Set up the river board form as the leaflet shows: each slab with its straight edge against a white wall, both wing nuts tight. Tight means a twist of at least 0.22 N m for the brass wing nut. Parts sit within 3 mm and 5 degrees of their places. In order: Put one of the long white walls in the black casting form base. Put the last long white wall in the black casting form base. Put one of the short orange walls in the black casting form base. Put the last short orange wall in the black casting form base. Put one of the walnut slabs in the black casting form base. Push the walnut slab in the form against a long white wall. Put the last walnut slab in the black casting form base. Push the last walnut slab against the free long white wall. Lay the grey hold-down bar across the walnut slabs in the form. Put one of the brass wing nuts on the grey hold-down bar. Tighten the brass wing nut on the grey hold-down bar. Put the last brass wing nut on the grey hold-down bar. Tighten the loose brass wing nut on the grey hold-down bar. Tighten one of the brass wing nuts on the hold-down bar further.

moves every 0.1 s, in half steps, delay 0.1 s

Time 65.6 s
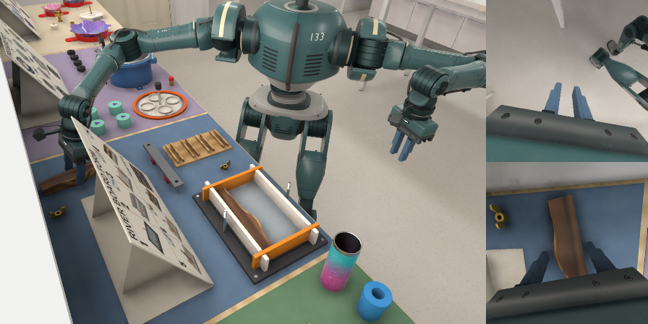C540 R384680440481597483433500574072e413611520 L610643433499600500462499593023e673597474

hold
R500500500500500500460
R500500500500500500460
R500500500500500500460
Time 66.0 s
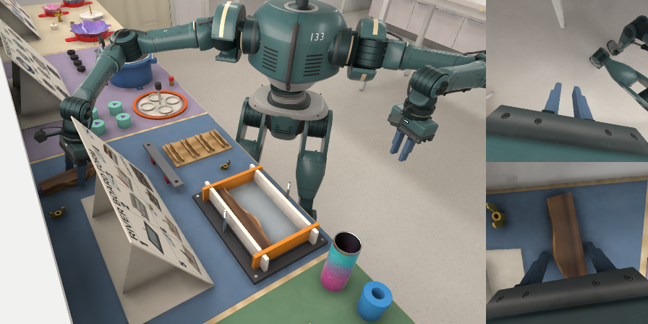C540 R384680440481597483433500574066e413611521 L610643433499600500462499593023e673597474

R500500500500500500460
R500500500500500500490
R500500500500500500490
R500500500500500500490
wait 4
R516476509499508499500
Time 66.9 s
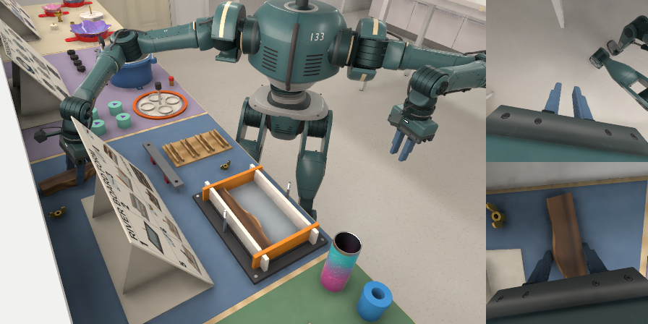C540 R384680440481597483433500574056e413611521 L610643433499600500462499592023e673597474

R538452521499516499500
R566440535498528496500
R586446545498538493500
R602454548498544490500
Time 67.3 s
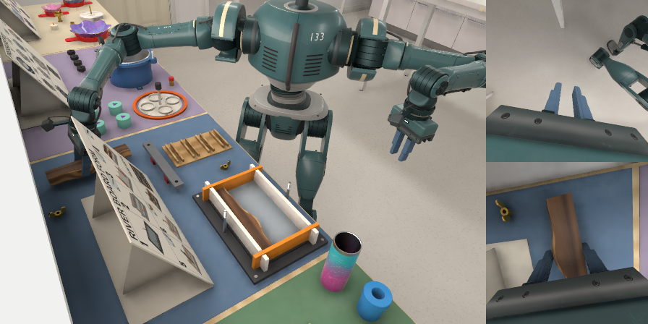C540 R394671445481597485445502584056e412606529 L610643433499600500462499592023e673597474

R609460546501548490500
R615468536504550493500
R619474523505550494500
R621480509505548497500
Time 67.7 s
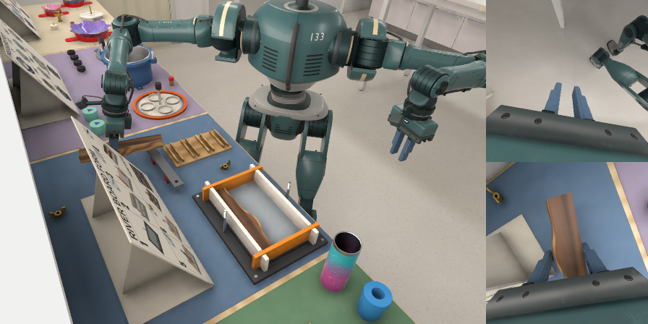C540 R417663454481598492478504597056e412605531 L610643433499600500462499592023e673597474

R619482496507548498500
R615488482507546498500
R615490471505544497500e521526395
R611492460504540498500e533520385
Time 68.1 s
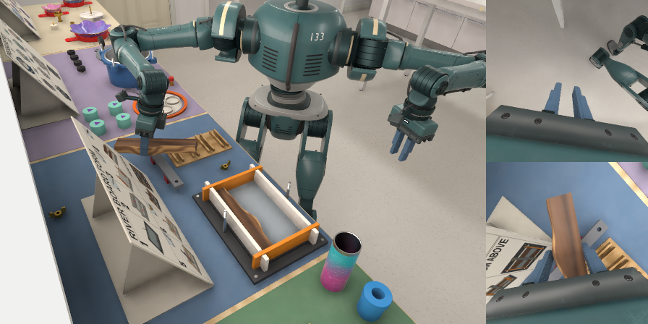C540 R442660452482598502513500599056e414611512 L610643433500600500462499592023e673597474

R612494453503538500500e542514384
R615496450500538500500e549490385
R613496451500536500500e555462391
R609496450501536501500e564454396
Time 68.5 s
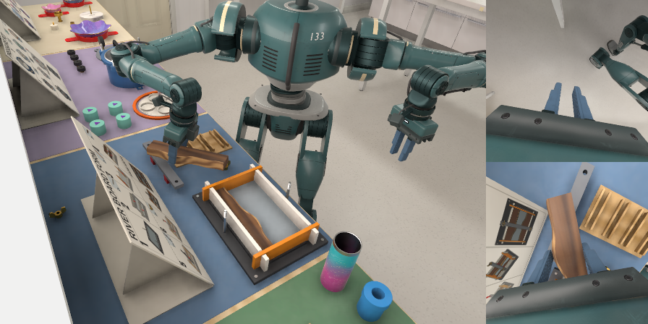C540 R466659442483598509540498592056e425609488 L610643433500600500462499593023e673597474

R609498447501536501500e577474402
R612502447501536501500e582476412
R610502449501534501500e592484418
R606500445500534503500e595492430
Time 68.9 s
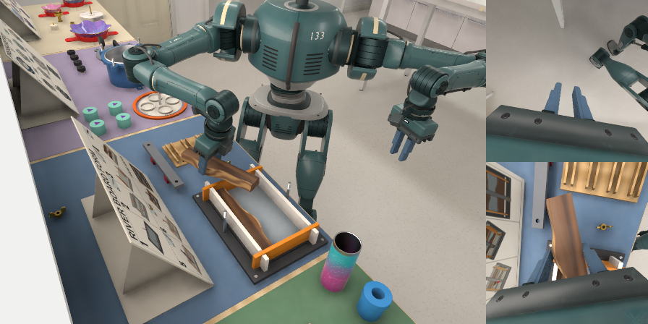C540 R489659431484598516563498578056e442603468 L610643433500600500462499593023e673597474

R606500445500534503500
R601500448499532504500
R592500454500530503500
R565510467500520503500
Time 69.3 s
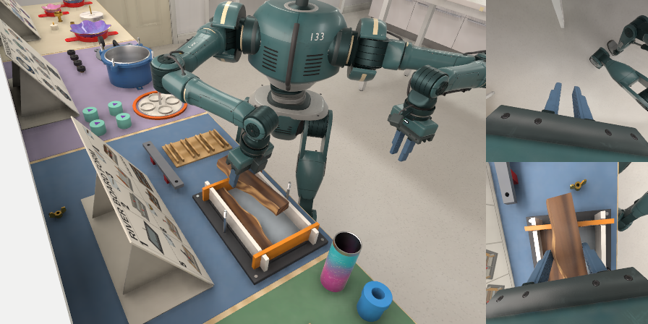C540 R511659420486597520580499560056e465603456 L610643433500600500462499592023e673597474

R534518483499510501500
R512514492499504499500
R504506496
R501502499500500500500
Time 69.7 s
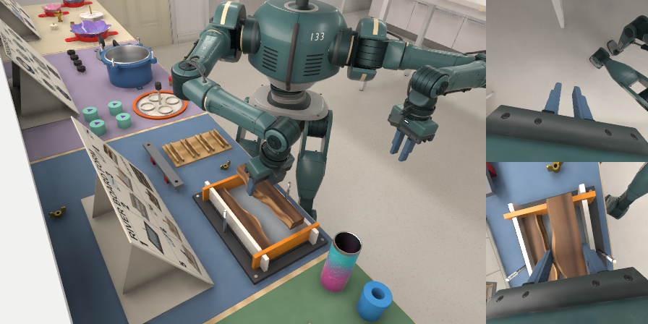C540 R518662416486597521584500554056e470605454 L610643433500600500462499593023e673597474

R500500500
hold
hold
hold
R501514499499502499500
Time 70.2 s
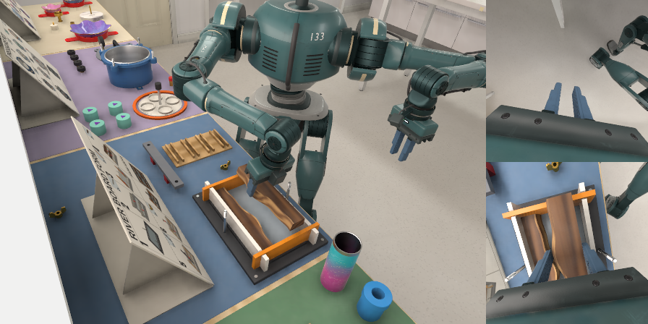C540 R518662416486597521584500554056e471605454 L610643433499600500462499592023e673597474

R504530496497504497500
R503536497
R501532499
R500532500
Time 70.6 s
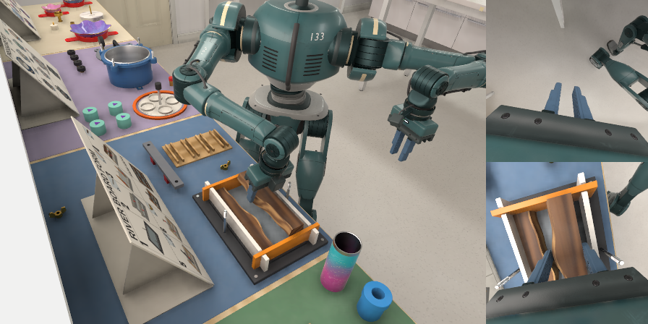C540 R519668415488597520585500552056e471608455 L610643433499600500462499592023e673597474

R500532500
R503530500
R501528499
R500518497
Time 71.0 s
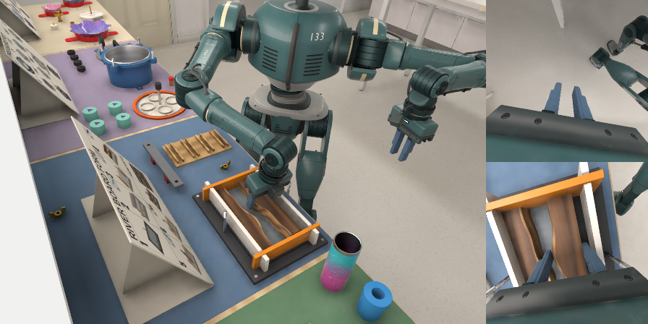C540 R519675416487597521585500552056e472612455 L610643433499600500462500593023e673597474

hold
hold
R500500500500500500500
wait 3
R500500500500500500515
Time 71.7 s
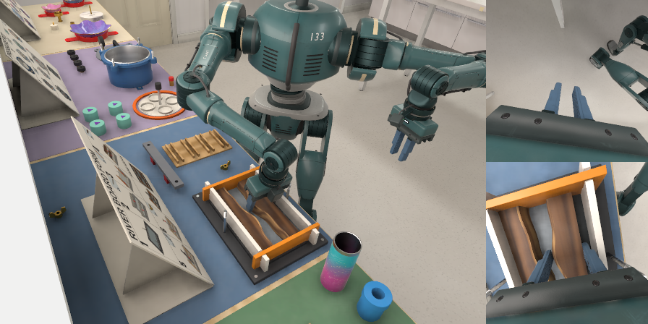C540 R519676416487597521585500553056e472612455 L610643433499600500462499592023e673597474

R500500500500500500505
hold
hold
hold
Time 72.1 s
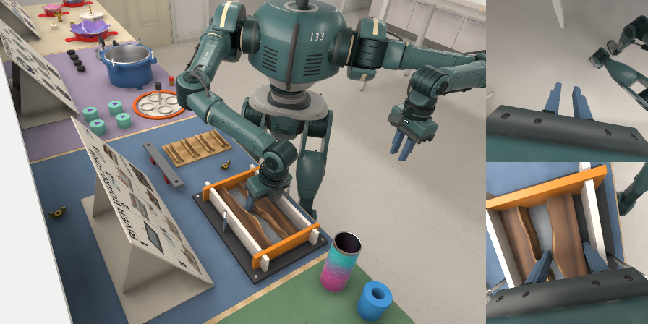C540 R519676416486597521585500553061e472612455 L610643433499600500462499592023e673597474

hold
R500474500497502497500
R500448500497502497503
R503444497
R510458495500498500508
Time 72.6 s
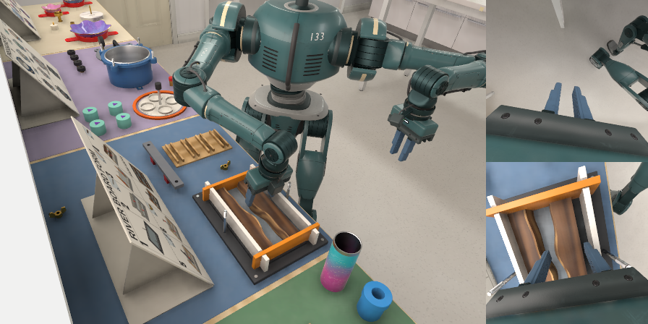C540 R519668415488597520586500552064e470608455 L610643433499600500462499593023e673597474

R516476491
R522492487501500501508
R527500484
R529500483500500500508
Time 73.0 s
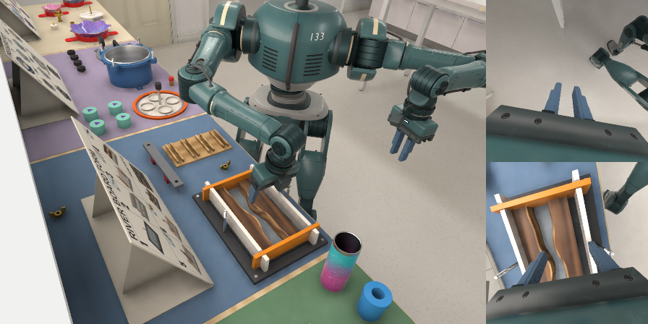C540 R523665413487597520585500552079e476606453 L610643433499600500462499592023e673597474

R527500481
R526500483500498500507
R526504483
R529512486
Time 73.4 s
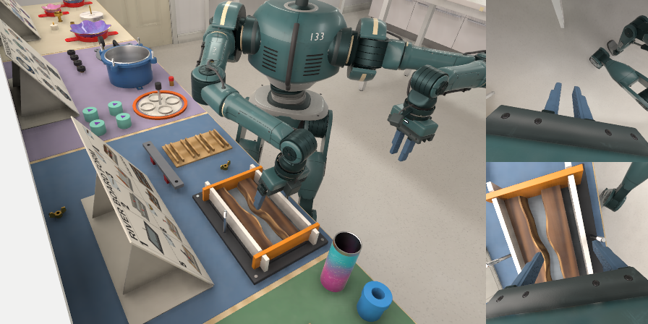C540 R529665409487597521585500553094e485606452 L610643433500600500462499593023e673597474

R515528489
R504540496
R499542499
R500536500499500499486
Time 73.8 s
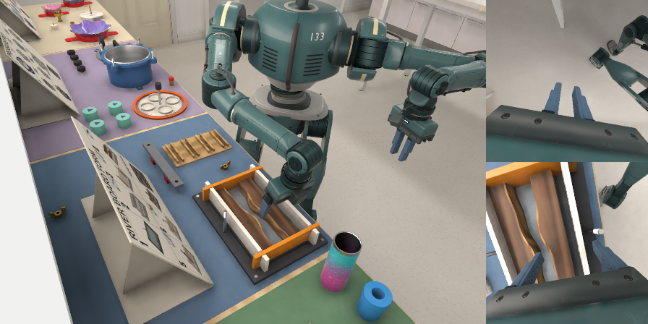C540 R531672408487597521585500553094e489610453 L610643433500600500462499593023e673597474

R503522503
R503508503500500500475
R504500501
R504500501
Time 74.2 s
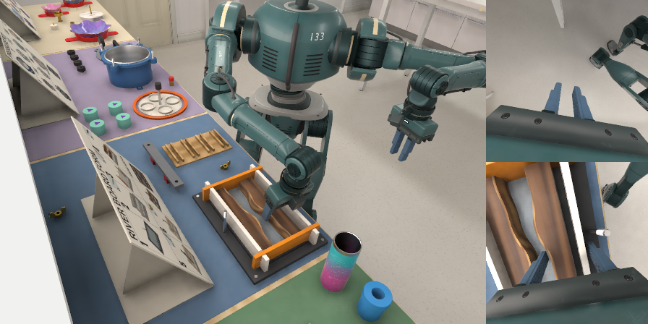C540 R531675408488597520585500553068e490611453 L610643433499600500462499593023e673597474

R501500501
R500500500500500500492
R500500500
hold
